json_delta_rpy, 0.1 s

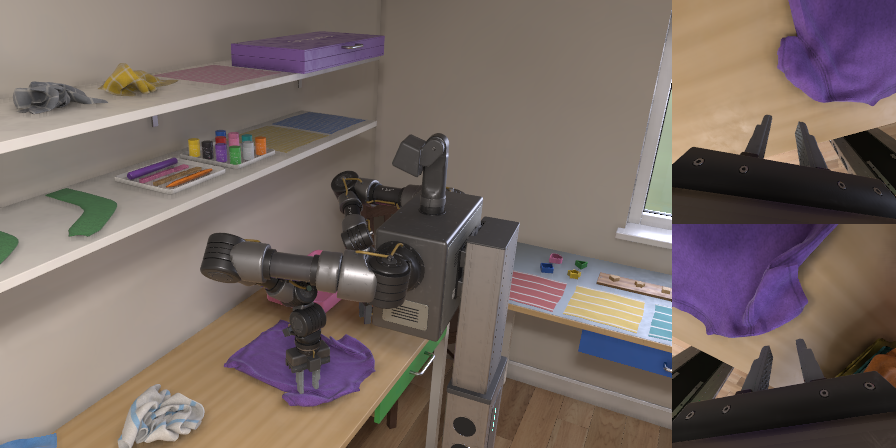R 295 -173 110, 0 0 -100, 70 -72 0, 34. L 289 227 110, 0 0 -100, -59 -81 0, 34. Base. Camera -363 1430 1152, 40 -83 -38, -90 -44 2

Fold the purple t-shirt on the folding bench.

{"base": {"forward": 3.6, "left": 0.0, "turn_left": 0.0}}
